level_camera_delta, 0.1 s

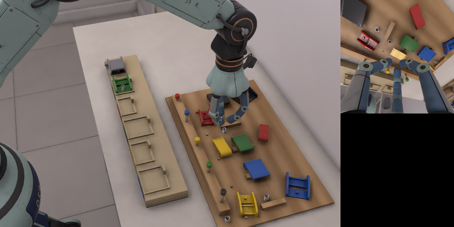R 132 688 639, 2 99 -11, 29 -12 -95, 16, tips 0 -21 147, 12 7 146, -11 7 146. Base. Camera 794, 0 73 69, 100 0 0

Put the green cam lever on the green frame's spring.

R534511478498500498500t500499500i500501500m500500500 B500500500
